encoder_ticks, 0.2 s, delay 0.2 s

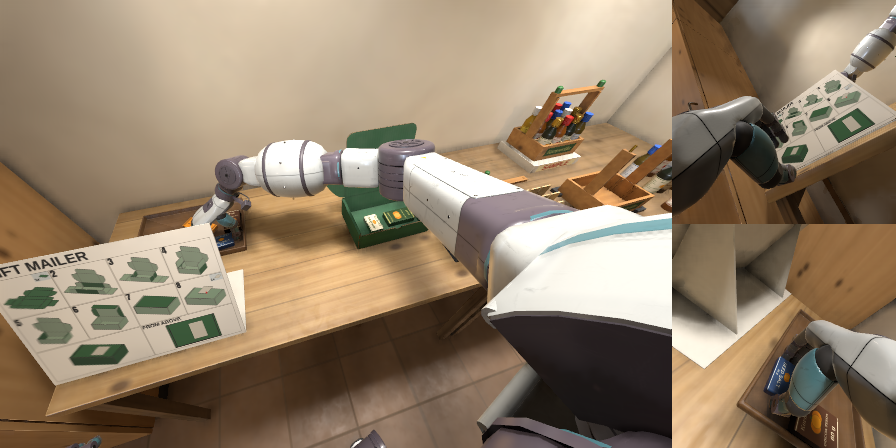R joints 87 30 -82 75 95 -50 -44, 781 -19 806, 0 0 -100, 21 98 0, 64, tips 22 16 153, 30 101 154, 6 101 154. L joints -33 31 9 127 27 25 -1, 387 319 848, 85 -18 -50, -49 11 -86, 44, tips 21 -26 153, 30 -90 155, 6 -90 155. Torso joints 488. Base. Head -35 49. Camera 174 -44 1449, 53 -37 -76, -57 -82 0
3037,2391,1115,2905,3134,1475,1550,64,22,16,153,30,101,154,6,101,154,1673,2403,2149,3489,2354,2336,2041,44,21,-26,153,30,-90,155,6,-90,155,488,0,0,2048,1650,2610

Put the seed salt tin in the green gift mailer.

3072,2406,1111,2939,3141,1457,1582,50,23,40,149,30,86,153,6,91,152,1673,2403,2149,3489,2354,2336,2041,44,21,-26,153,30,-90,155,6,-90,155,488,0,0,2048,1651,2610
